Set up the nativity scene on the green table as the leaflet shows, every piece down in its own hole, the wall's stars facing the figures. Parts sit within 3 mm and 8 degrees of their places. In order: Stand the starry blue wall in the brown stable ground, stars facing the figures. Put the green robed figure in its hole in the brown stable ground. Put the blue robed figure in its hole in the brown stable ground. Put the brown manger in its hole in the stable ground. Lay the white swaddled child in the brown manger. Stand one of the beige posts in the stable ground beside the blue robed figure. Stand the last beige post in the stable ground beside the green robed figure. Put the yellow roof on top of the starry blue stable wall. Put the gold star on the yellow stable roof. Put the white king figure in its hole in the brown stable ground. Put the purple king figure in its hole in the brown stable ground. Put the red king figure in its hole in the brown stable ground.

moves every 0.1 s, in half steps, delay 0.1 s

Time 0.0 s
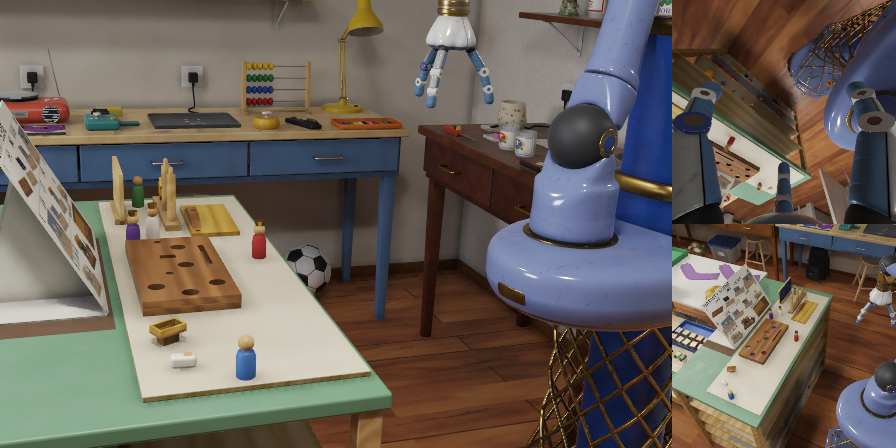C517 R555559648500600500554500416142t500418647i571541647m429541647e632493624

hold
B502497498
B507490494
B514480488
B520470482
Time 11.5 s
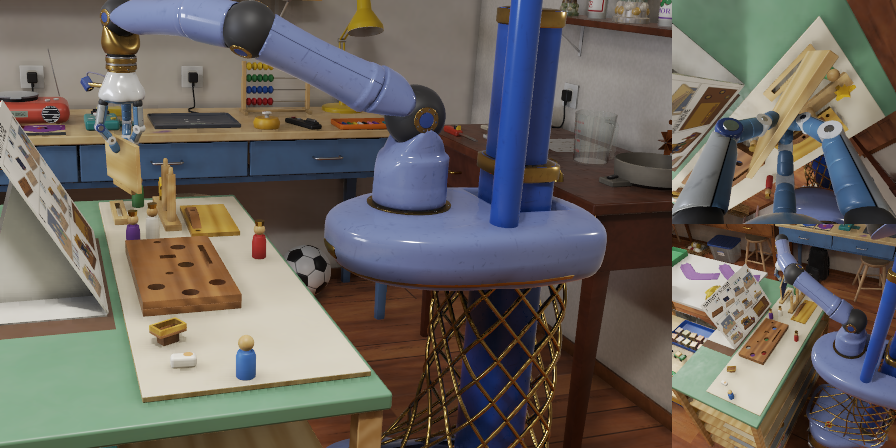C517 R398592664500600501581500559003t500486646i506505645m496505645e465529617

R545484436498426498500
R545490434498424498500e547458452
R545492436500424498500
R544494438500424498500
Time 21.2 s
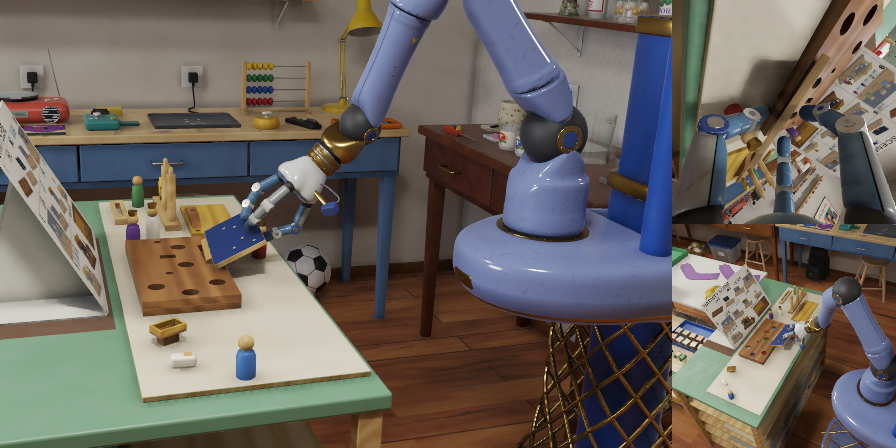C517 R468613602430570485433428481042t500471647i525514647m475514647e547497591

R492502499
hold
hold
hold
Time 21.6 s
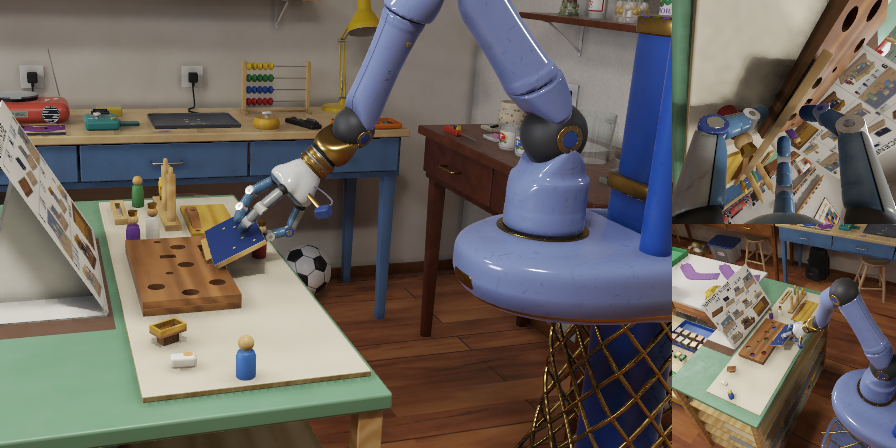C517 R466613601430570485433428481042t500471647i525514647m475514647e546499591

Rt500506500i495497500m505497500
hold
Rt500506500i495497500m505497500
Rt500506500i495497500m505497500
Rt500506500i495497500m505497500
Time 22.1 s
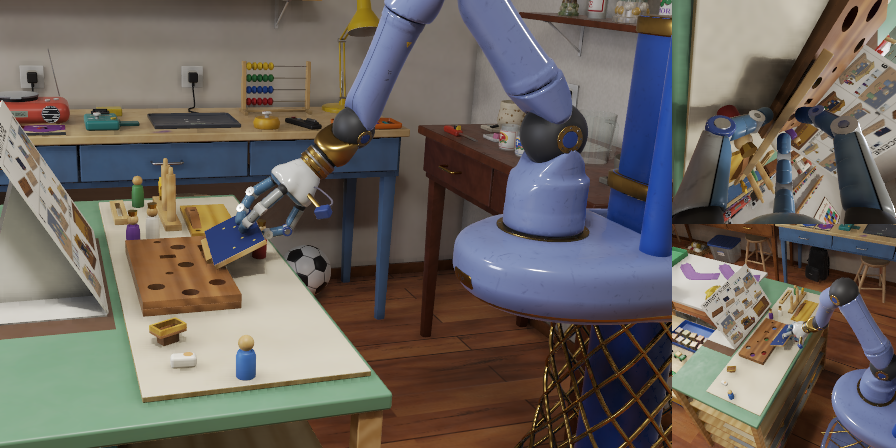C517 R466613601430570485433428481030t500478647i520511647m480511647e546499591

Rt500506500i495497500m505497500
Rt500506500i494497500m505497500
Rt500506500i494497500m505497500
Rt500501499i494497499m505497499
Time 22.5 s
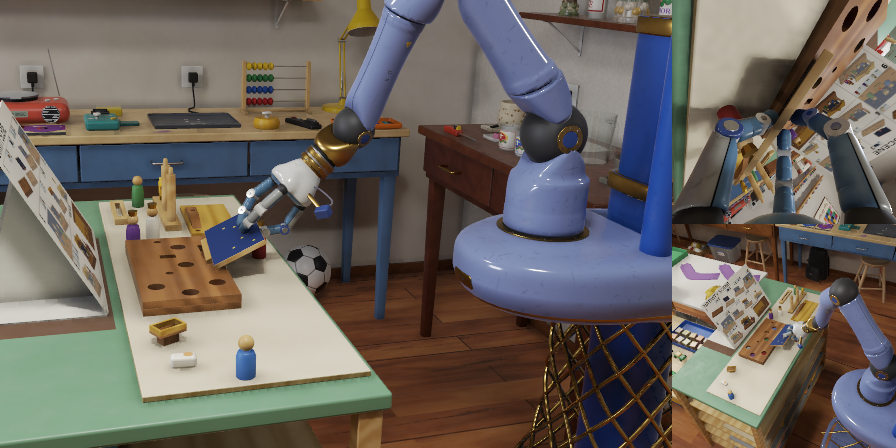C517 R466613601430570485433428481016t500484648i514508647m486508647e546499591

Ri494496499m506497499
Ri494495499m505496499
Ri495495499m505496499
Ri494495499m505496500
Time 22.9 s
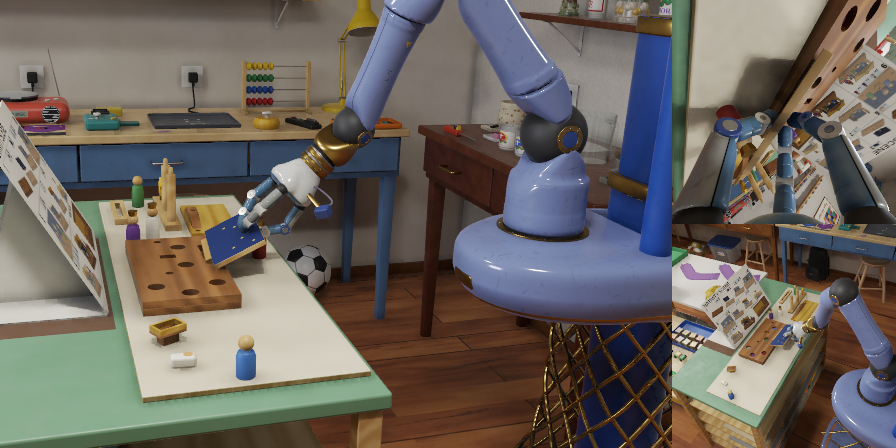C517 R466613601430569485433428481011t500483647i509507648m490507647e546499591

Rm505496499
Ri497496498m502497499
Rt500510495i488491491m511492492
Rt500518491i479485483m520486484
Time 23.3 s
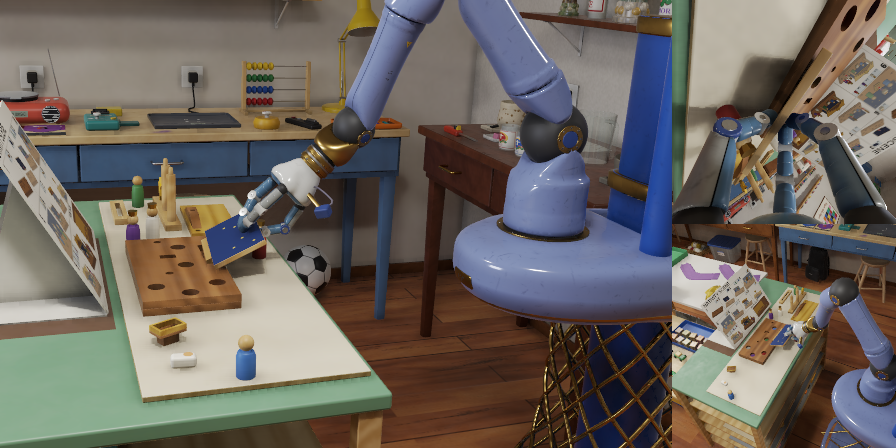C517 R466613601429569485433428481008t500483647i507506648m493506648e546499591

Rt500523487i474482477m526483478
hold
Rm524484479
Re498504482
Re498510464
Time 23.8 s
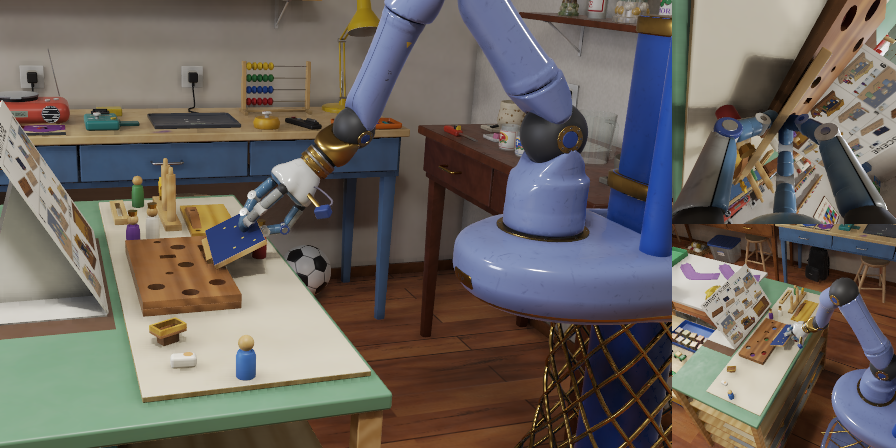C517 R466613601429569485433428482005t500484647i505506647m495506646e546499591

Re496514455
R500498498502500496500e502508464
R496492498503500492500e508498479
R494484497503500486500m524484480e518486502
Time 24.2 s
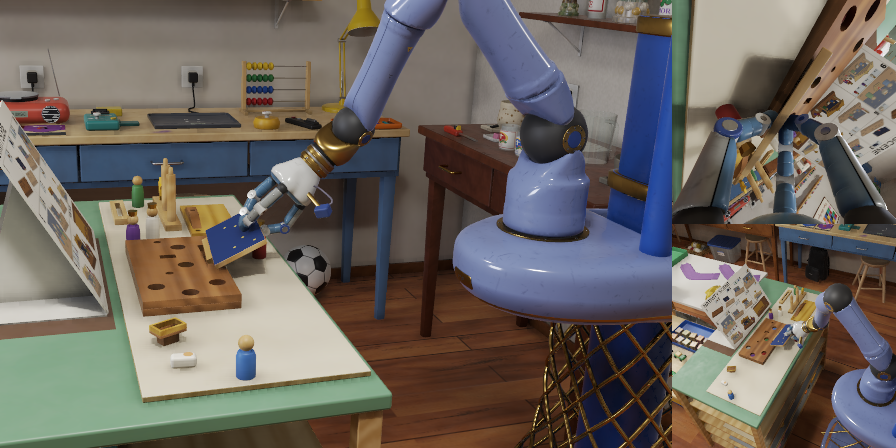C517 R466613601430570485433429481005t500484647i505506647m495506646e545500584

R492474495506500480500
R490468495506500477500
R486462495509498475500
R480460496508498477500
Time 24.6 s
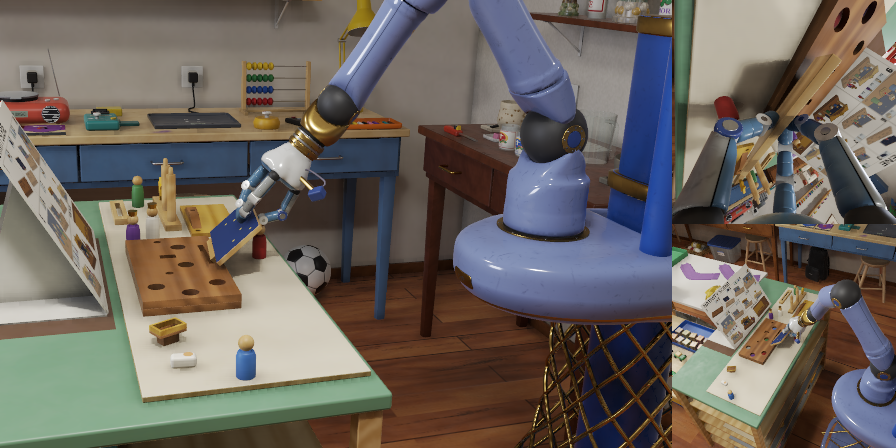C517 R464608600440579488424439479003t500486646i504505646m494505646e550496587

R482460498508500479500t500520489
R488466497508502479500
R492474497508502481500
R496482498505500486500
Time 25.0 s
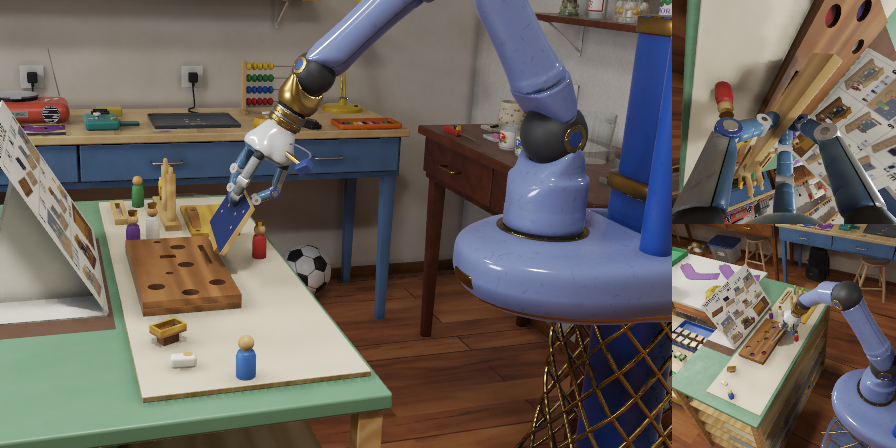C517 R461600600453588492416452475003t500486646i504505646m494505646e552495585

R500492500
hold
R500500500
hold
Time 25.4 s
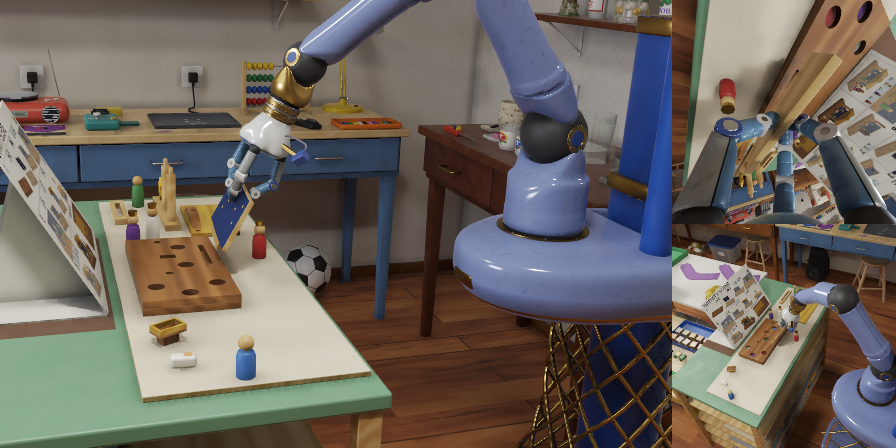C517 R461598600457590494414456475003t500486646i504505646m494505646e552497581

R498498500500500498500
R492498497503500492500
R478496496504498482500
R461492490507494469500
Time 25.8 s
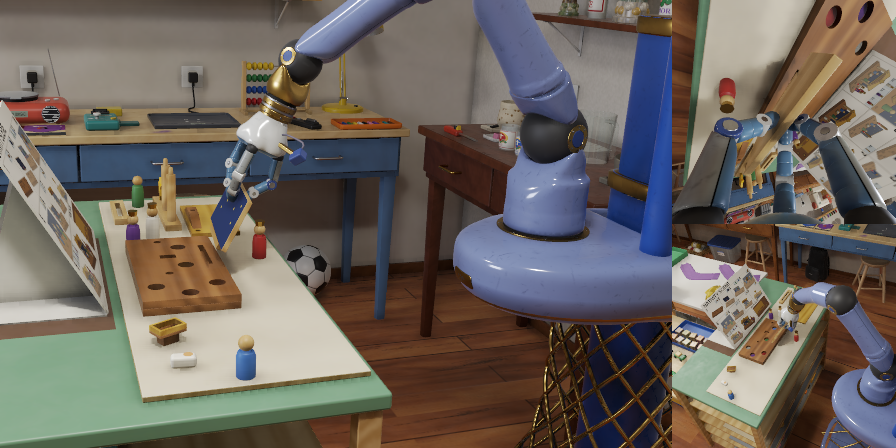C517 R460598599460592494412460474003t500486646i504505646m494505646e551498580

R447490491508494457500
R439492486511494451500
R441498488509494453500
R459506492506494464500
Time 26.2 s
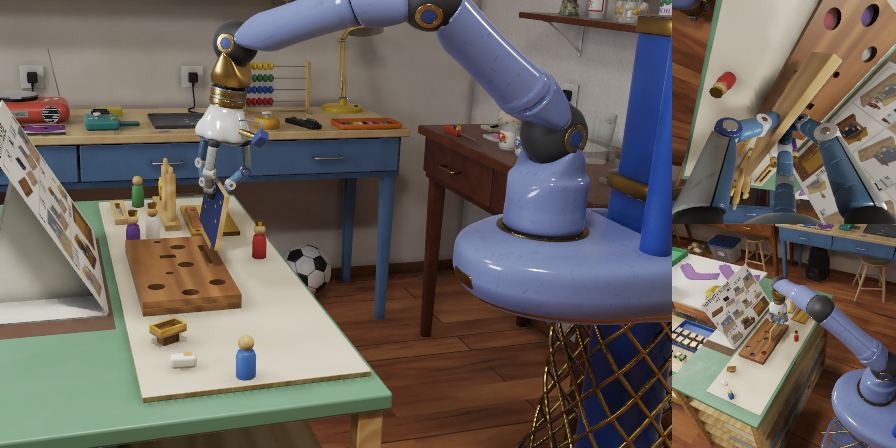C517 R450597597490600500406491468003t500486646i504505646m494505646e535513575

R476512498502496480500
R490518497501498492500
R498520500
hold
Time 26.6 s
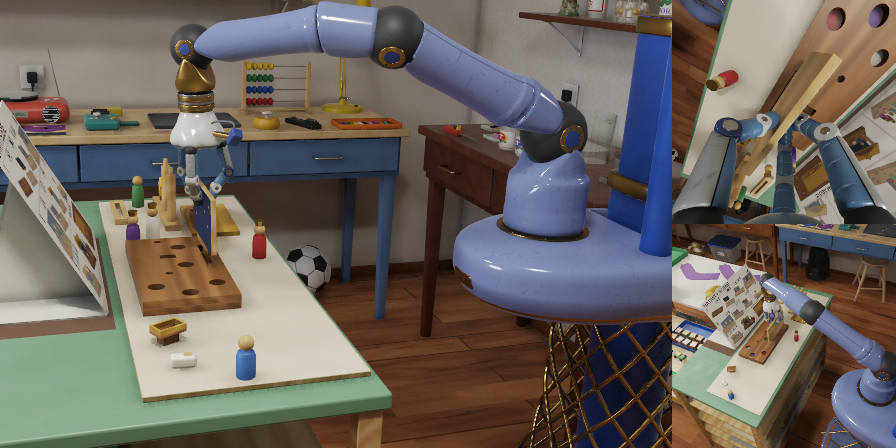C517 R446600596504600502406505466003t500486646i504505646m494505646e523528580

hold
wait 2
R500500500
R500502498
R502504498500502500500
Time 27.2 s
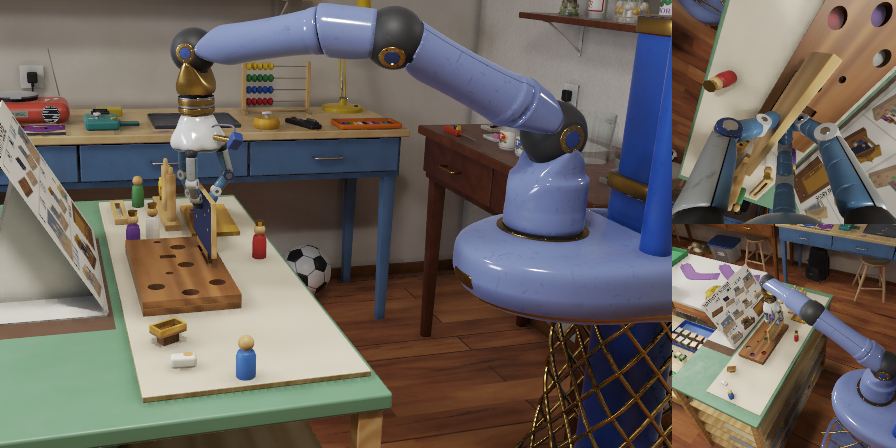C517 R446601597504600502406504466003t500486646i504505646m494505646e523528580

R502506500
R500508502
R500510500
R500512500
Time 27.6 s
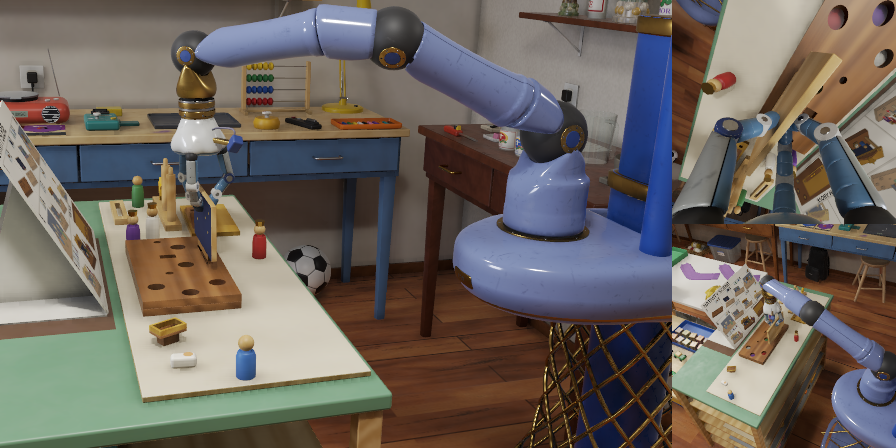C517 R446602596504600502406504467003t500486646i504505646m494505646e522528580

R500510500
R500512500
R500516496i476484479
R501516494
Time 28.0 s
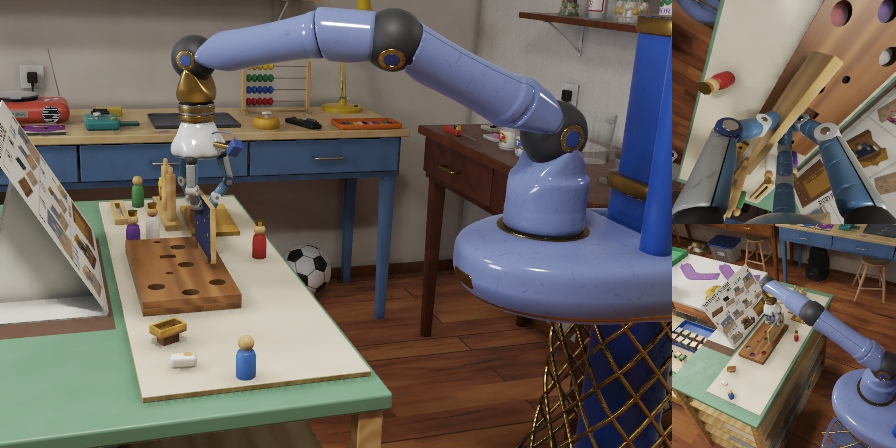C517 R446604597504600502406504467003t500486646i504505646m494504646e522529580

R500500500500500500500
hold
hold
R500500498
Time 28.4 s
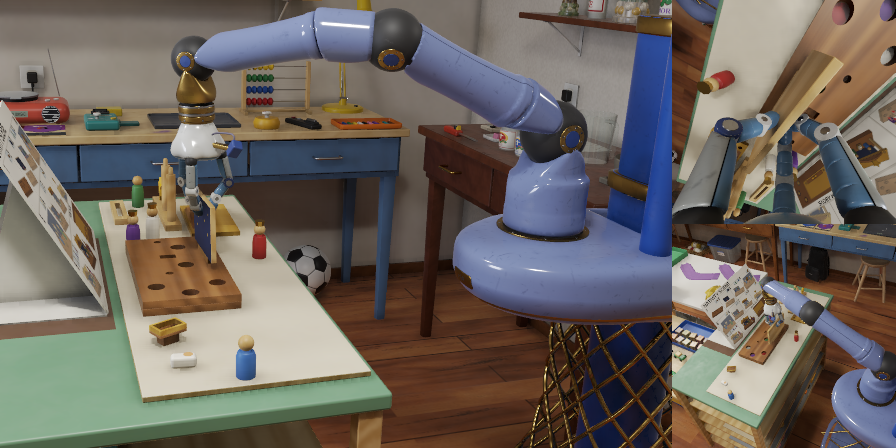C517 R446604597504600502406504467003t500486646i504505646m494504646e522529580

hold
hold
hold
R502502496502500500500
R503502494506500503500
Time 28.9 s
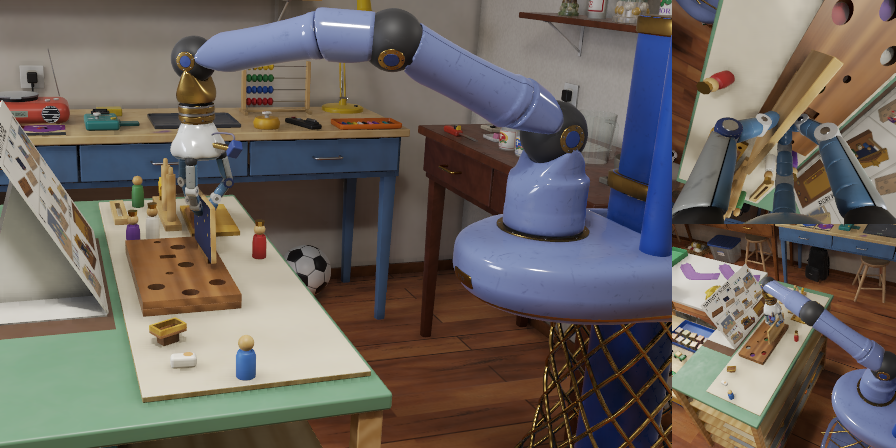C517 R446604597504600502406504467003t500486646i504505646m494504646e522529580

R502504496506500505500
R502506500
R500506502
R500508500
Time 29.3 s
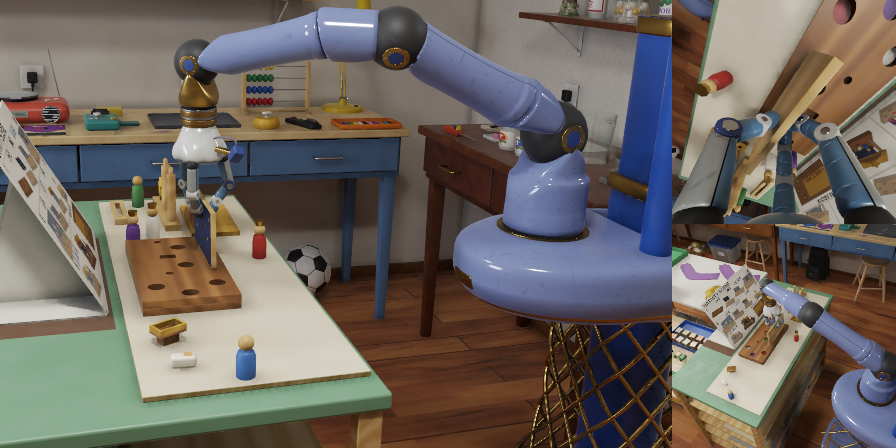C517 R446605596501600505406503467003t500486646i504505646m494504646e523528577

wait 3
Rt500514493i483489488m517490488
R500500502t500503499i496497498m504497498
R500498502t500499500i501500500m499500500
R502498502t500499500i501501500m499501500
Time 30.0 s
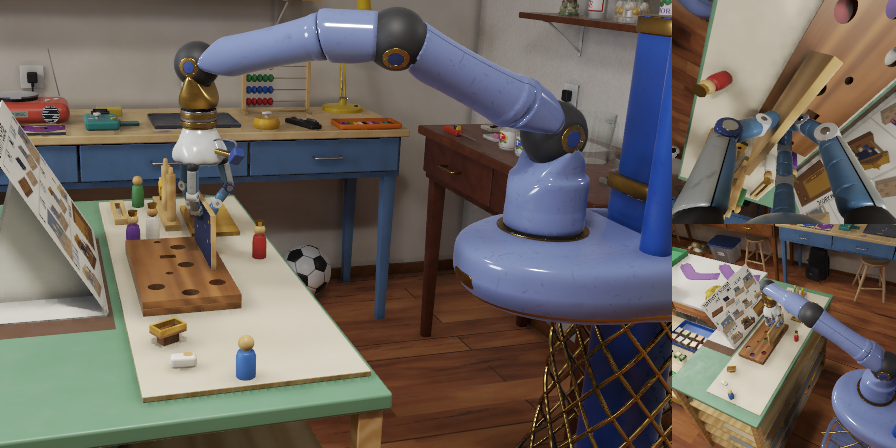C517 R446606596502600505406503467004t500485646i505505646m494505646e523528577

Rt500499499i501501499m499501499
R500498500t500498499i501501499m498501499
Rt500493500i508504500m492504500
Rt500487500i515507500m487507500
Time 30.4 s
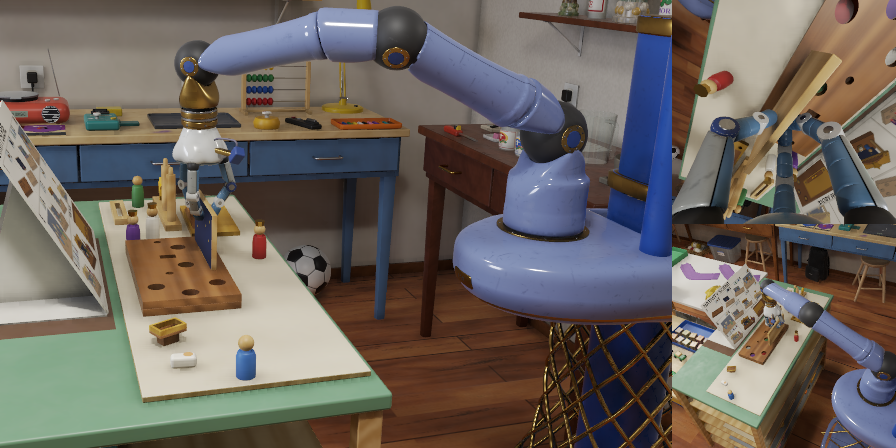C517 R446605597502600505406503467009t500482646i507506646m492506646e523528577

Ri515506501m487507501
Rt500496500
R500498500t500501500i505502500
R500486500t500503501
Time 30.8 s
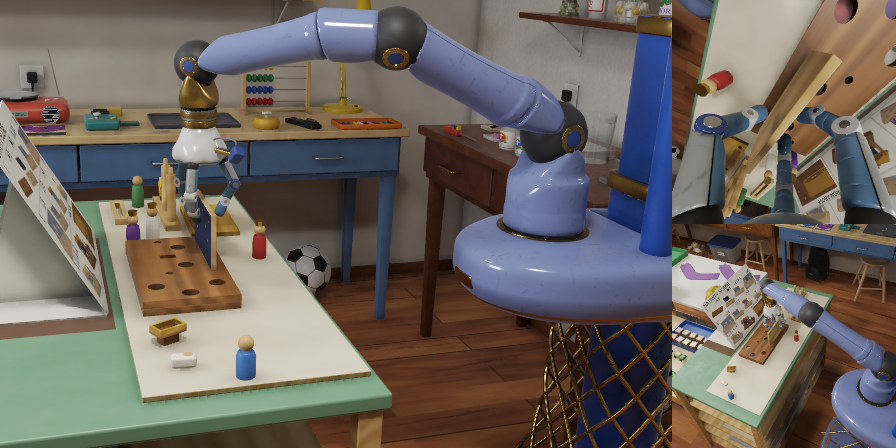C517 R446605597502600505406503467037t500470646i521513647m479513647e523528577

R500472502m499500500
R501460508500504500500t500501500
R502454520500510502500
R505456549502524504500
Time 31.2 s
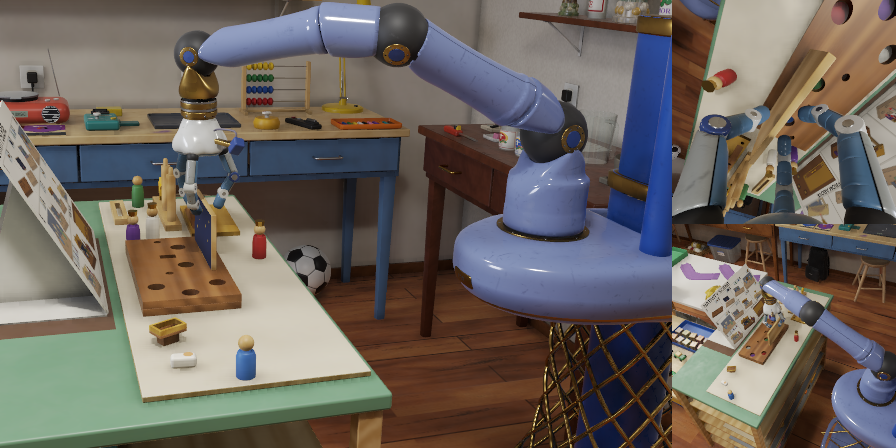C517 R446600597502600505405503468038t500473647i523513646m477514647e524526578

R506466577501540506500
R510474603499554508500
R512482620499560508500e496490538
R514486626499564508500e492496541
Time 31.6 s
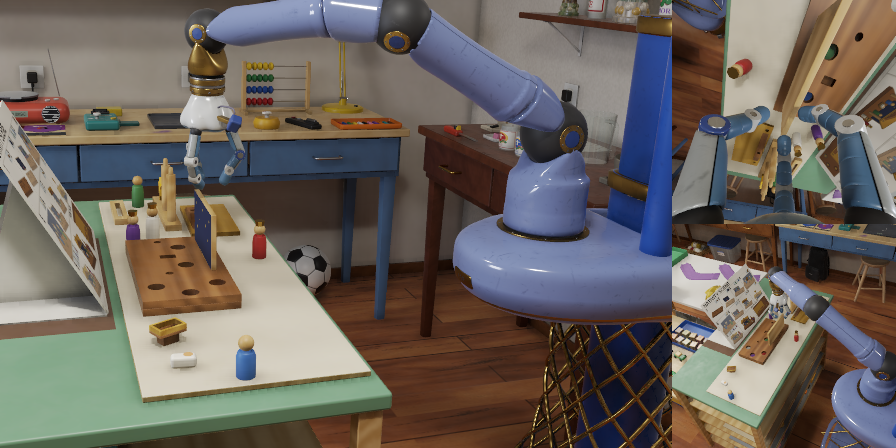C517 R448592615498600505400498499038t500473646i523514646m477514647e525521586

R512492626499566510500e489502547
R511492628497566510500e491504553
R514494626497564510500
R512496620497560510500
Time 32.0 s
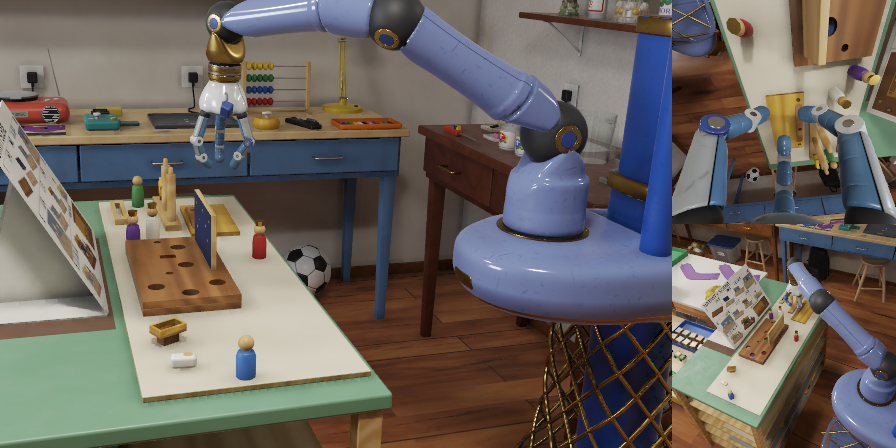C517 R450591637495600505408493539038t500473646i523514646m477514647e523522594

R510500605497552508500
R506502577497538506500
R503504549500524504500
R500504518502510504500
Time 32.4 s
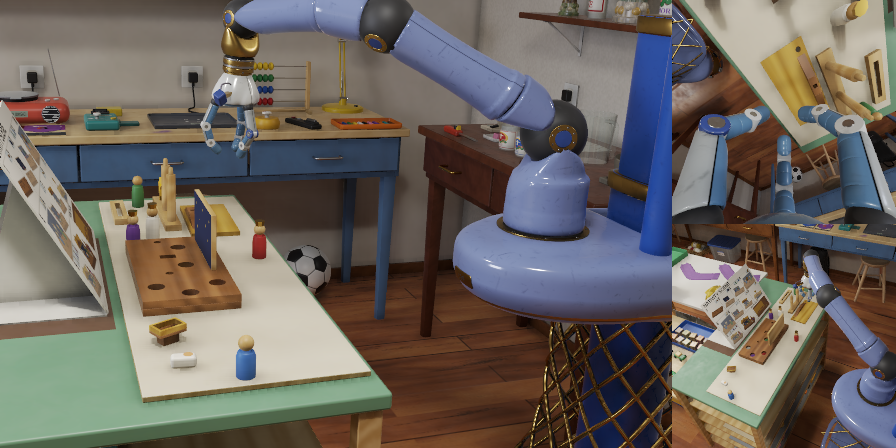C517 R452591659491600505430491571038t500473646i523514646m477514647e521525606

hold
R500500500500500500500
hold
hold
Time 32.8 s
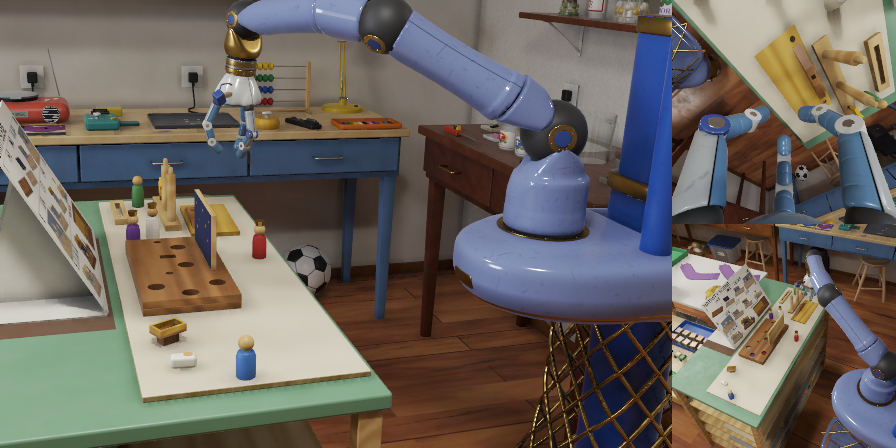C517 R452591662490599506433489574038t500473646i523514646m477514647e521525607

hold
B504496500
B511488500
B520480500
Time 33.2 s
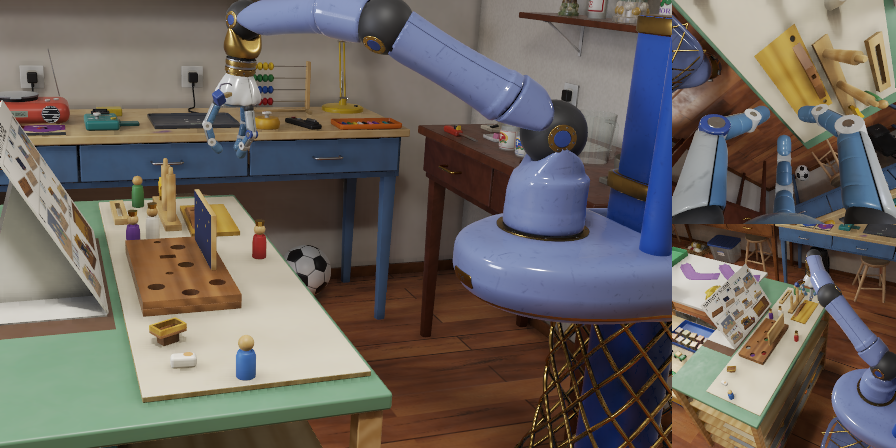C517 R452591662490599506433489574038t500473646i523514646m477514647e521525607

B527473499
B533467499
B538462500
B540459500
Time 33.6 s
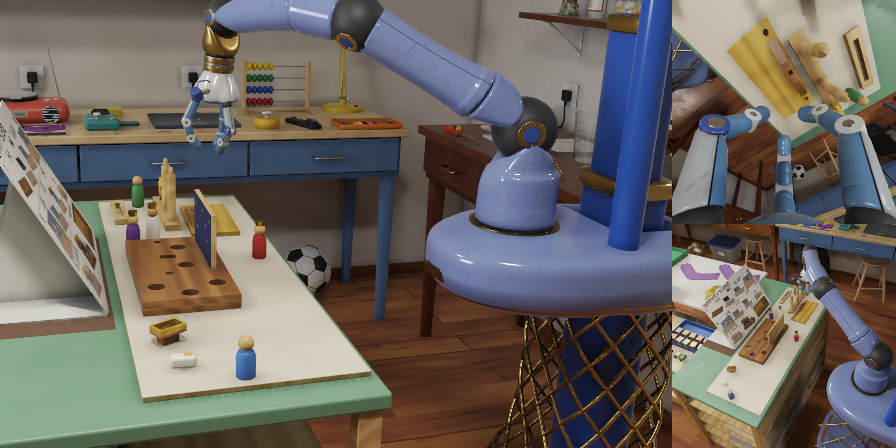C517 R439591669490599506433489574038t500473646i523514646m477514647e507525615

B542457500
B542458500
B540461500
B536464500
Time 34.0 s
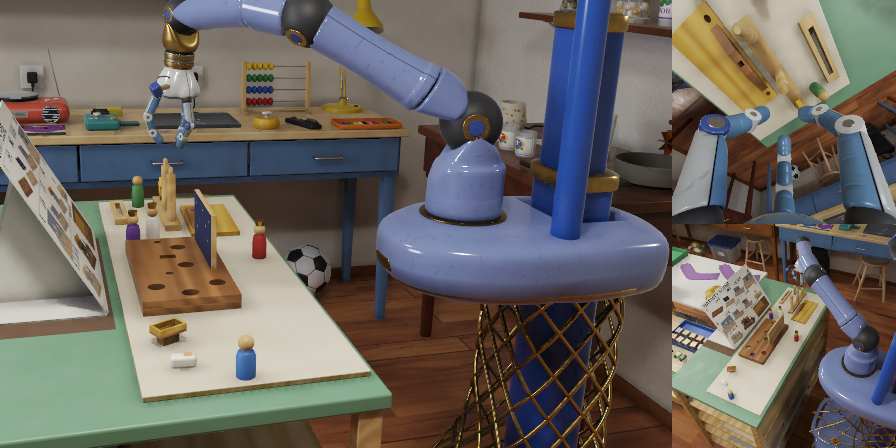C517 R417591681490599505433490574038t500473646i523514646m477514647e486525626

B530470500
B522477500
B515485500
hold
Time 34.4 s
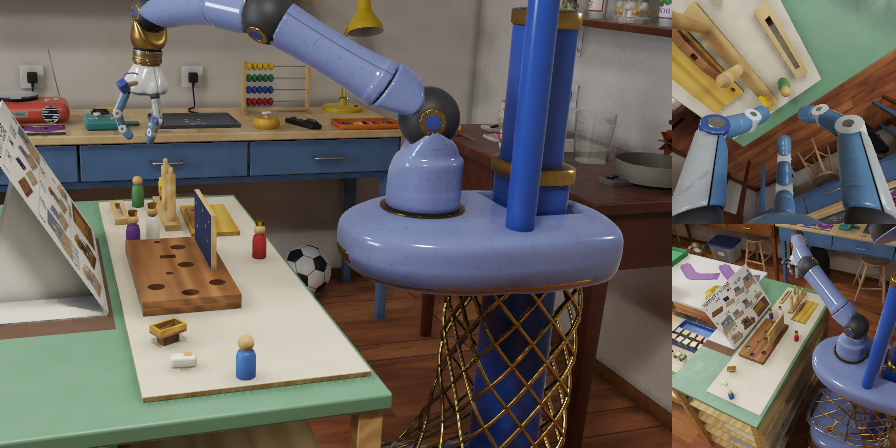C517 R400591689491599506433490574038t500473646i523514646m477514647e468525635

hold
hold
hold
hold
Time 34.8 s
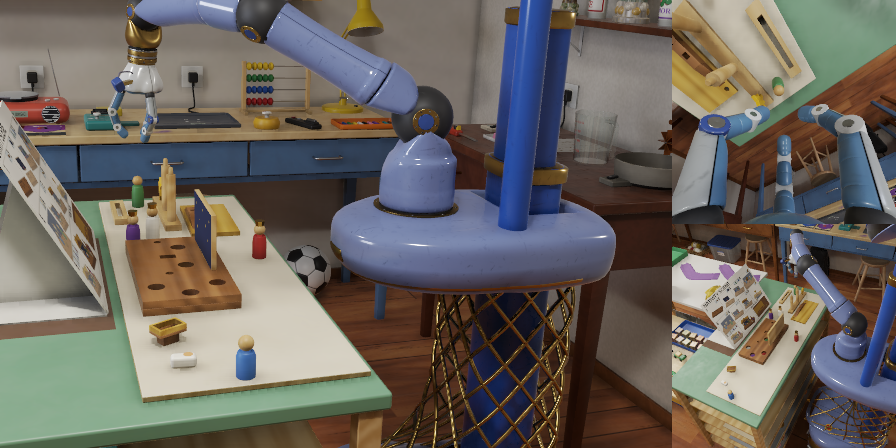C517 R399591690490599506433489574038t500473646i523514646m477514647e468525635

hold
R500512500498500498500
R498530498497500494500
R496558496493500489500
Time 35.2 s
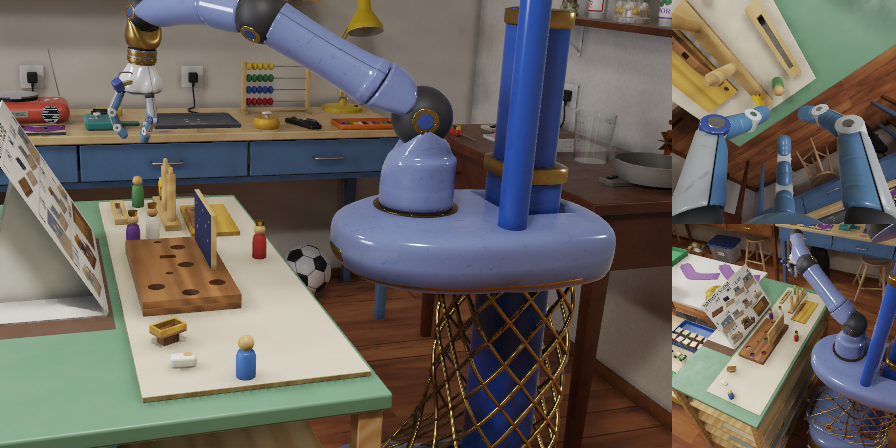C517 R399592690491599505433490574038t500473646i523514646m477514647e468526635

R495574493491500487500
R496566496495500489500
R498546496496500496500
R500524498
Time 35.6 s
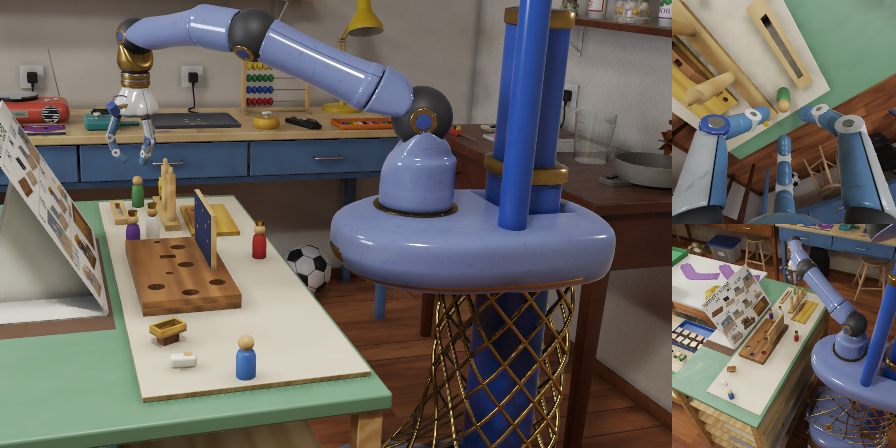C517 R399606689500600501433499574038t500473646i523514646m477514647e463536640

R500508500500500500500
hold
hold
hold
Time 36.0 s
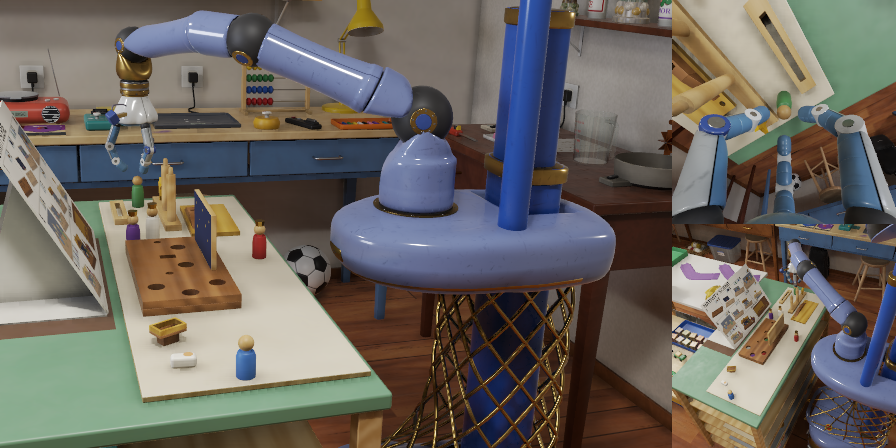C517 R399608688500600500433500574038t500473646i523514646m477514647e463536640

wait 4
R498508502
R498520504
R498534504
R500542502
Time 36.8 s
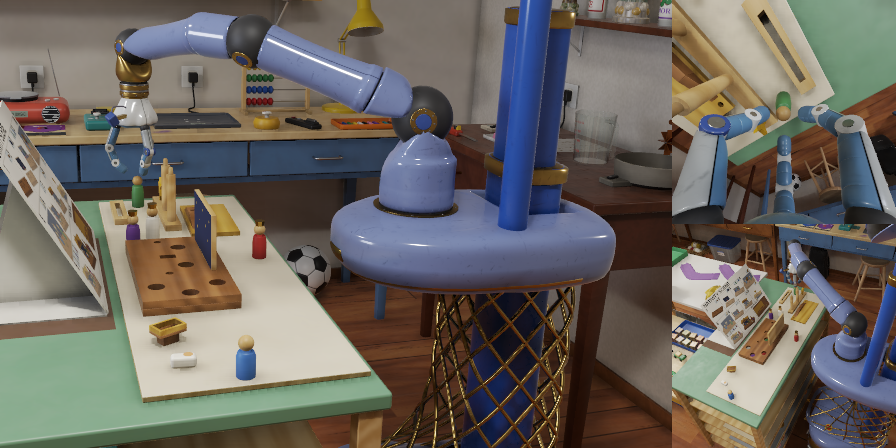C517 R398610689500600500433500574038t500473646i523514646m477514647e463537640

R500548502
R500548500
R500540500
R500526500
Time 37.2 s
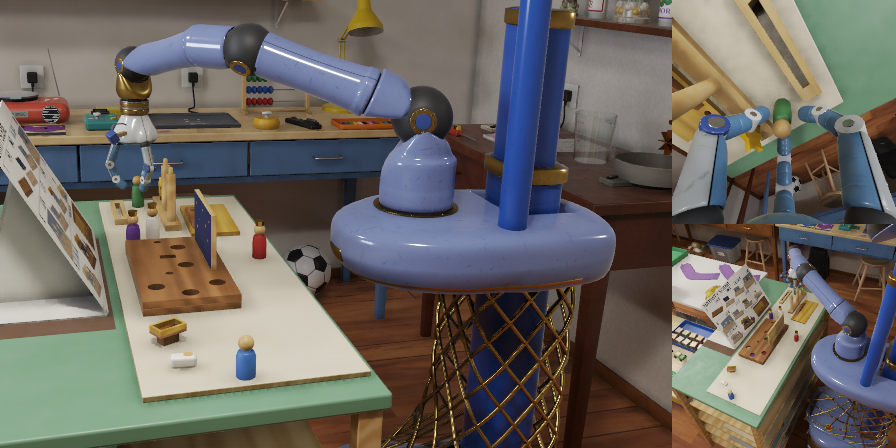C517 R398619689500600500433500574038t500473646i523514646m477514647e462541641

R500514500
hold
hold
hold
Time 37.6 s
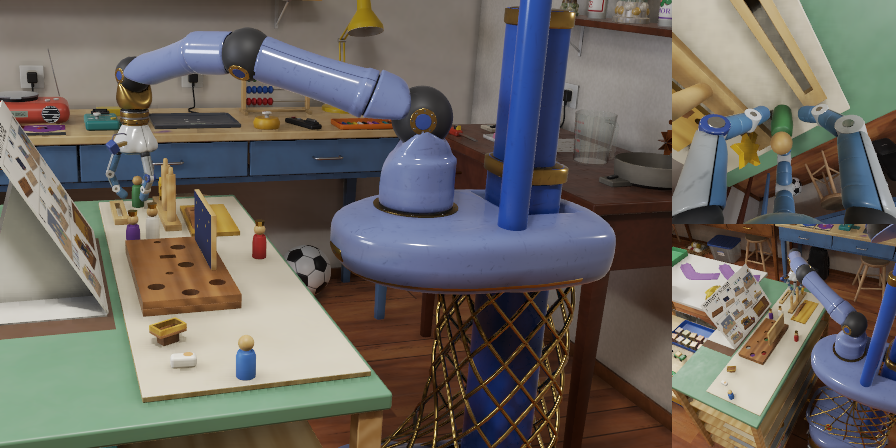C517 R398623689500600500433500574038t500473646i523514646m477514647e461543641

Rt500505500i496497500m505497500
R502500500t500511500i491495500m509494500
Rt500503499i496498499m504497498
R500500500t500508497i489494496m511494495
R500500500500502500500t500513494i483490491m517490491
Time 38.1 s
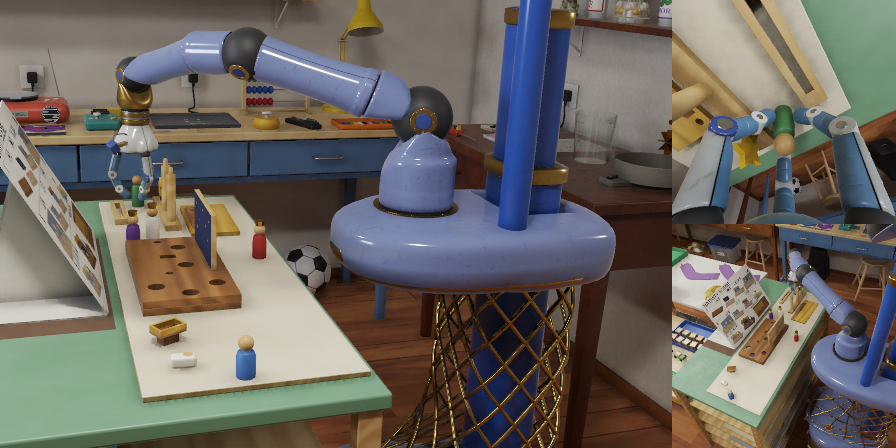C517 R398623689500600500433500574024t500480646i517510646m483510647e461542640

Rt500516493i481489489m519489489
Rm518490490
Ri483490490
R500498500
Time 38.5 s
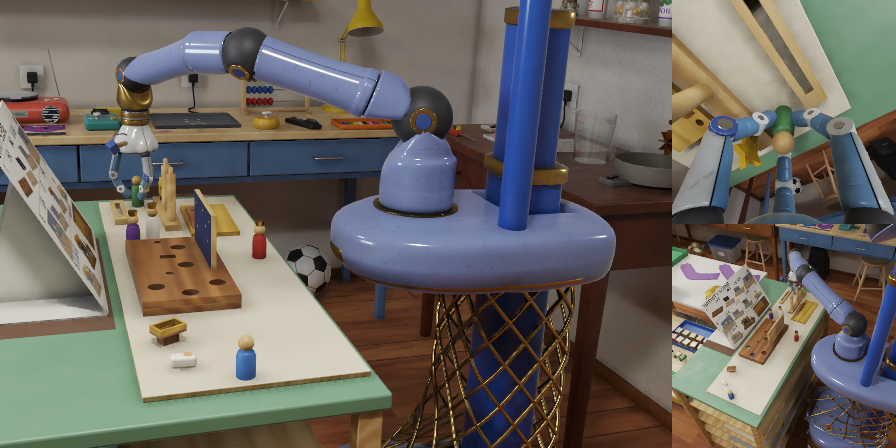C517 R398623689500600500434500575018t500482645i514508645m486508645e461542640

R500488500m517489490e498500496
R500474500
R500452500
R500432502
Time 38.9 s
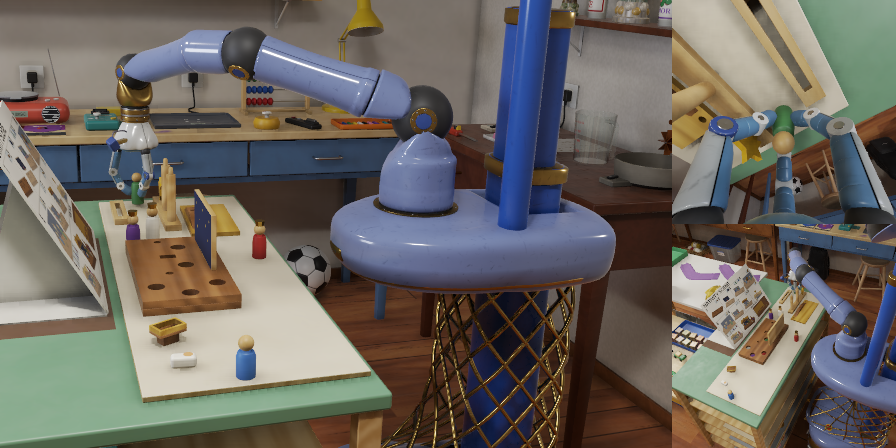C517 R398621689500600500434500575018t500482645i514508645m486508645e461542640

R502428498
R505436490
R509450473
R516460457500498498500
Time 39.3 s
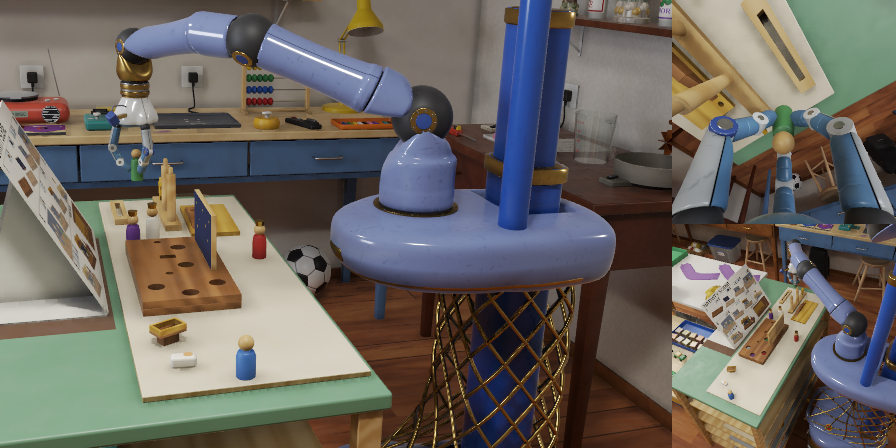C517 R399607688499600500433499575018t500482645i514508645m486508645e463535640

R524468442
R529474431500498498500e521458432
R535480415500498496500e528458420
R540484401500496496500e537454415
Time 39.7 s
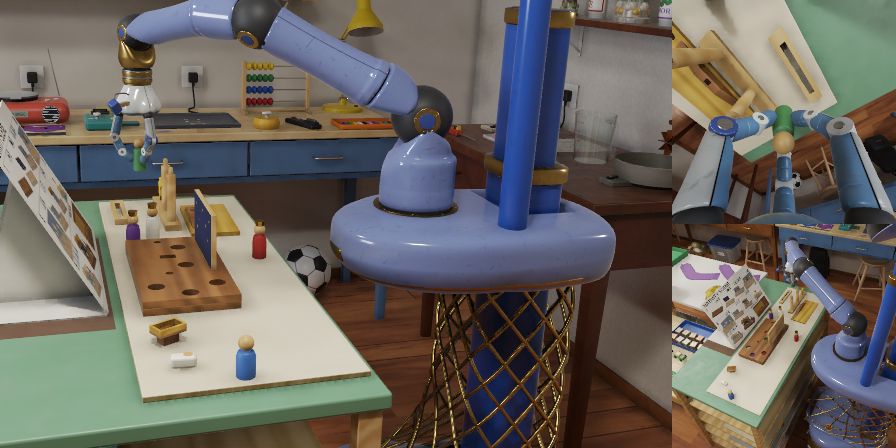C517 R403600677499600500433499574018t500482645i514508645m486508645e467526628

R545488392e545452414
R547492386500498496500e550456417
R546496384501498494500e552464421
R546500382501496494500e553470427
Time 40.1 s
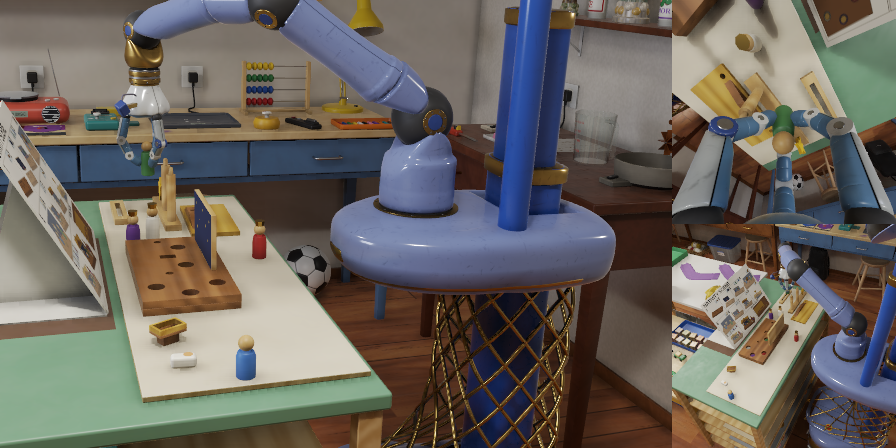C517 R412598655501600501431500573018t500482645i514508645m486508645e476516610

R546502384e555474433
R546502384500496496500e556478437
R547500388e558480445
R548500384500496496500e561482450
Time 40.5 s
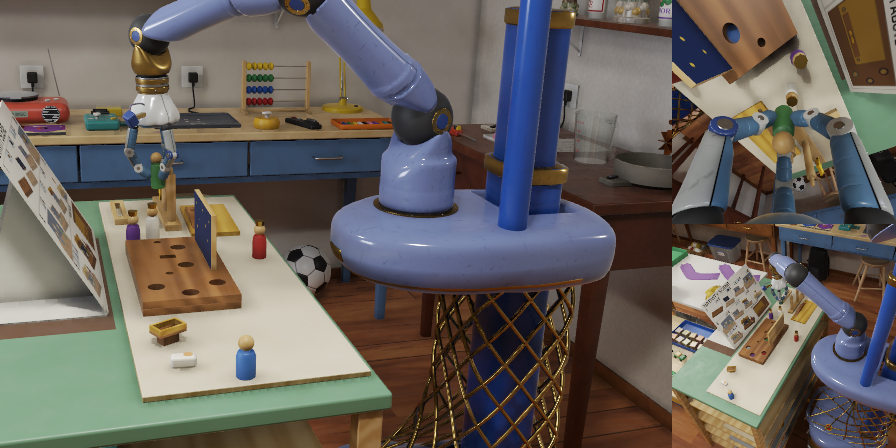C517 R421598631503600502429501571018t500482645i514508645m486508645e488510596

R547498386e559486454
R545498386498498496500e554490457
R545502390498498496500e550494461
R543506390500496496500e548498463
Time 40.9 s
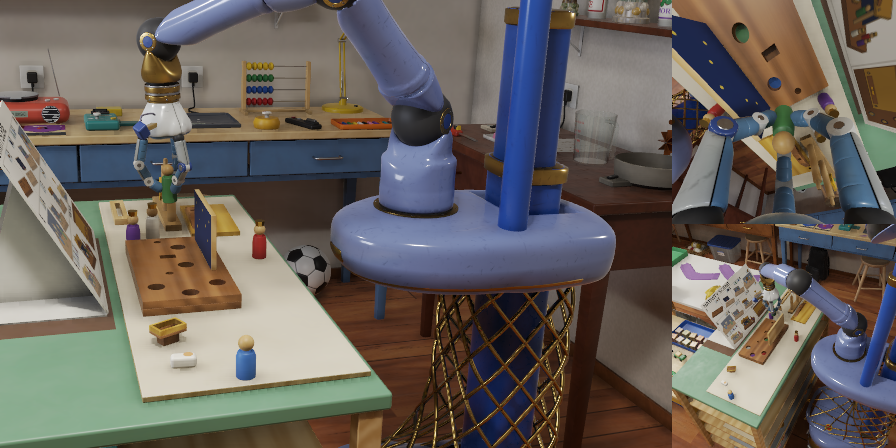C517 R431598608504600502428502569018t500482645i514508645m486508645e501507586

R540514401e540504466
R534522417500498498500e529510471
R524532444498498498500e512514477
R513540467
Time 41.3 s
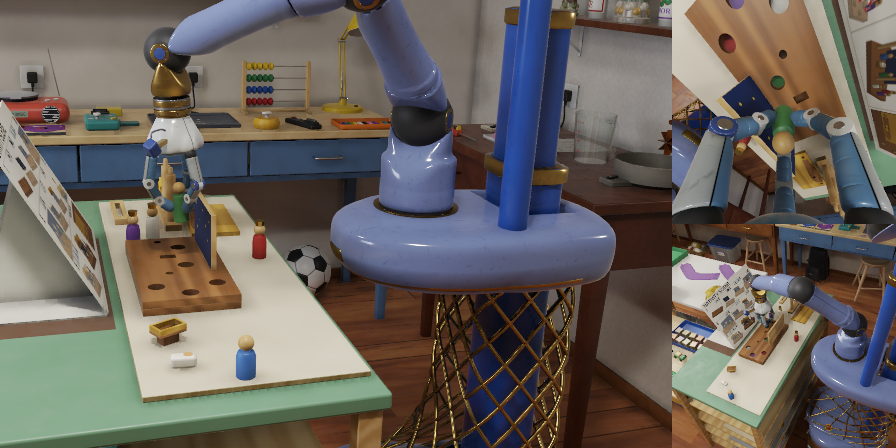C517 R439601587506600503427503568018t500482645i514508645m486508645e510507578

R505554486
R500562498
R500554502
R500536502
